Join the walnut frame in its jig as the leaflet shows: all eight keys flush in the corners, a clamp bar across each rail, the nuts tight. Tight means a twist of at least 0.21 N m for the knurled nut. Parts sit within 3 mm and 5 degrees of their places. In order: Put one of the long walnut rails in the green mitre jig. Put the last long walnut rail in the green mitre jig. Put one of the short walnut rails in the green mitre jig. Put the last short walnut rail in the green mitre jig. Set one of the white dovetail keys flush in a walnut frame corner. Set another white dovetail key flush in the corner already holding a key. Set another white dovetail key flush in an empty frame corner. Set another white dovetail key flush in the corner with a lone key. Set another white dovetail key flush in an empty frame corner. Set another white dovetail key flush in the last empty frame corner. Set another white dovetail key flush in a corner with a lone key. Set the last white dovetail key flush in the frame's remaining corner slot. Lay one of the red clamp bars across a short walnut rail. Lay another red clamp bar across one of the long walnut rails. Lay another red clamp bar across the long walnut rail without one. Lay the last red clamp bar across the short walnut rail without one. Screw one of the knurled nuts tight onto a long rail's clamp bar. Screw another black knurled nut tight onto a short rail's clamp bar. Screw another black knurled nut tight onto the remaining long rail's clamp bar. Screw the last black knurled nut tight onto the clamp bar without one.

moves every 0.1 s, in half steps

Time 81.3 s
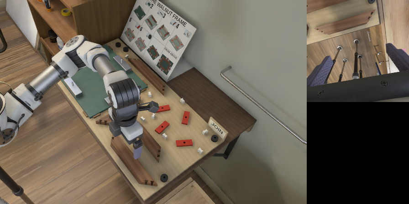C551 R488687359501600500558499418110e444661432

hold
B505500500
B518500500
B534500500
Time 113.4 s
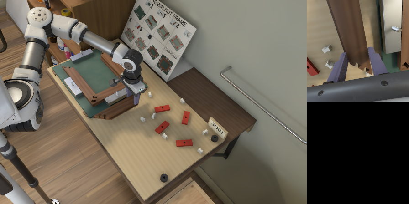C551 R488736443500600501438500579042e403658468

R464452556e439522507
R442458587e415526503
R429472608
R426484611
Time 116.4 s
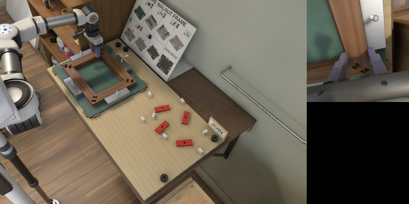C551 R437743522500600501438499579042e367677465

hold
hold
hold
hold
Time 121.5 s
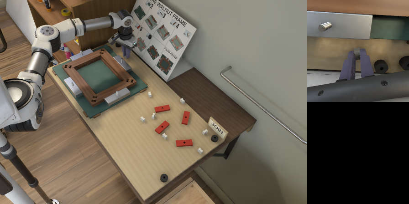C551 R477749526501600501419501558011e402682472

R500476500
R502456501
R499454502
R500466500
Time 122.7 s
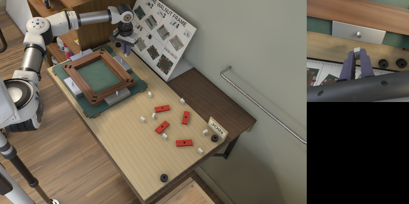C551 R478733511501600502411500545011e397672471

R512492378498464499500e462478493
R511502376498464499500e473480494
R512506380498464499500
R510514399498468501500
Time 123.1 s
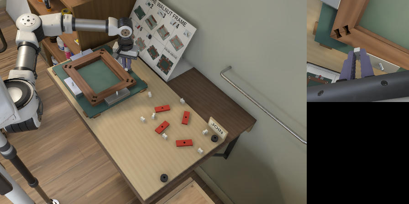C551 R480734486501600502402501521011e390668470

R509520421498476501500
R506522452498486499500
R503520478
R500512494500498500500
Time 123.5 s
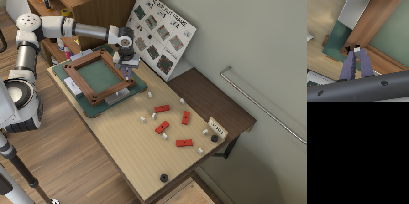C551 R481738477501600501401501512011e390667470

hold
hold
hold
R500508500
R500514500
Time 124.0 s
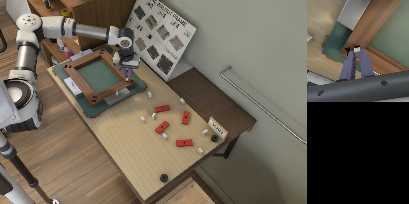C551 R481739477501600501401501512011e391668470

R500518500
R502516501
R502516501
R500514500
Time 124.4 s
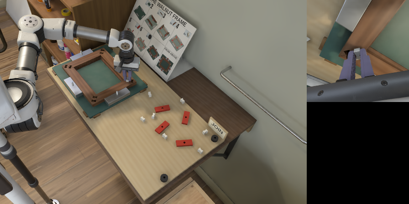C551 R481742477501600501401501512011e391669470

R500510500
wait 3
R500500500500500500517
hold
hold
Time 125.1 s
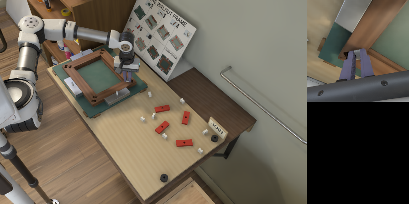C551 R481743477501600501401501512011e391670470

hold
hold
hold
R502492499
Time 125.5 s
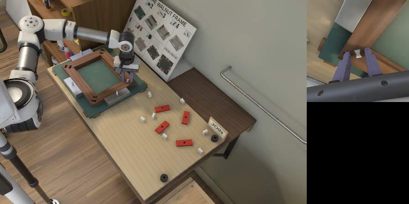C551 R481743477501600501401501512028e391670470

R508478494500496500500
R530470484500488500500
R561472466500478500500
R586484453500472500500
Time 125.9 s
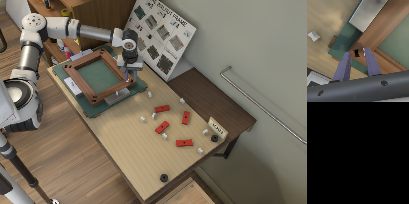C551 R487738473501600501400501503028e397667470

R596496446500468500500
R589508450498470499500
R571516461500474500500
R546522474500482500500
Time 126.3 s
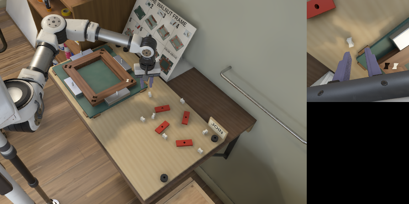C551 R505739463500600500402500482028e415667469

R523522486
R507516496
hold
hold
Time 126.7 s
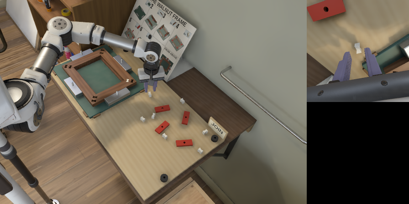C551 R508743461501600500402501479028e418669469

hold
R500512500
R500524500
R500528500
R500522500
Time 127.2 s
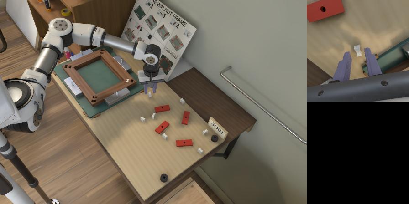C551 R508746461501600500402501479028e419671469

R500516500
R500510500
R500506500
hold
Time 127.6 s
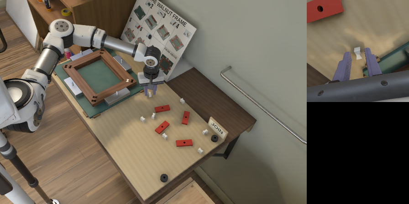C551 R508749461501600500402501479028e419672469

hold
R500500500500498500472
hold
hold
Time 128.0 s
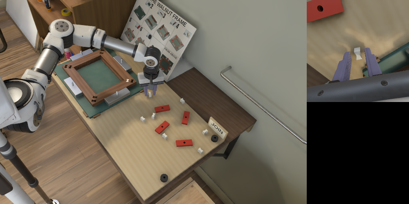C551 R508749461501600500402501478027e419672469

hold
hold
hold
R500496500
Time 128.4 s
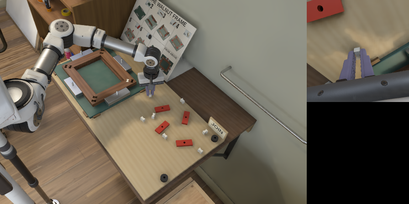C551 R508749461501600500402501478011e419672469

R500476500
R500456500
R498456499
R500466500
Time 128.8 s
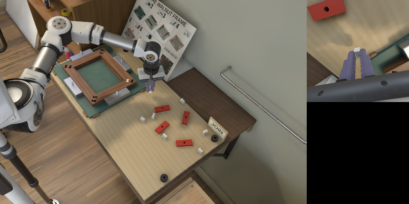C551 R508741461501600500402501478011e418669469

R500482500
hold
hold
R489486507501506498500
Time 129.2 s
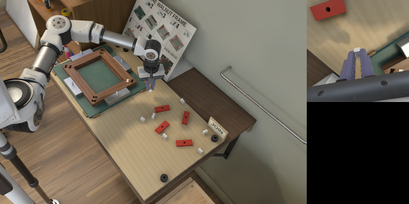C551 R508740461501600500402501478011e418667469

R475472520501512498500e465494504
R443472541500526500500
R416486556499538502500
R410500560500540500500
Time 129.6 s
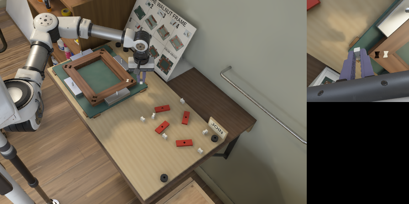C551 R495735471501600501400501499011e406666470

R426512551500534500500
R455522532500520500500
R479526513499510502500
R495524503
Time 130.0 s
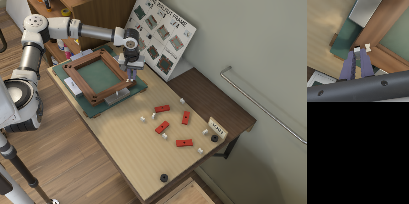C551 R486740476501600500401501513011e396669470

R500520500
R500518500
R500518500
hold
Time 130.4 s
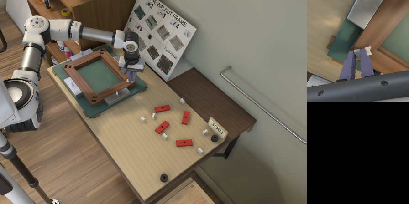C551 R486743477501600500401501513011e396671471

hold
R500500500
hold
R500500500500500500517
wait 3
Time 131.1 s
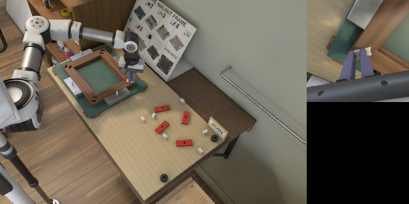C551 R487743477501600500401501512012e396671471

hold
hold
R501498498
R505484491
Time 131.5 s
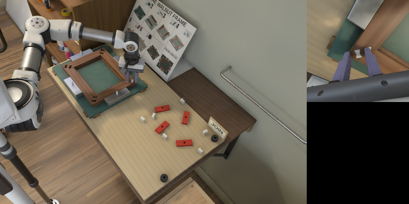C551 R487743476501600500401501512028e396671471

R513468477500502500500
R534462443500508500500
R552470411500512500500
R563482390500512500500
